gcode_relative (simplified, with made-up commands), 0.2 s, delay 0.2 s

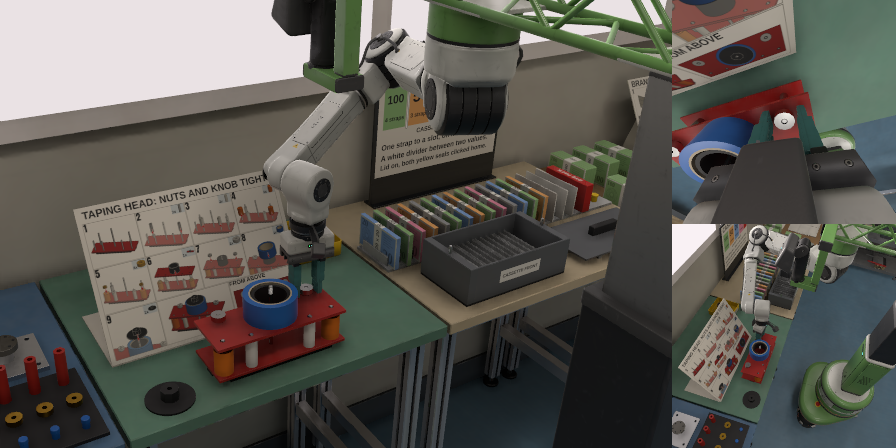R 579 136 101, 1 0 -100, -12 -99 0, 36. Base. Camera -572 830 931, 74 -49 -46, -54 -84 4

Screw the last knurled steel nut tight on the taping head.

G91 G1 X0.0 Y-0.1 Z-0.2 A0.0 B-0.1 C24.9 S36.1
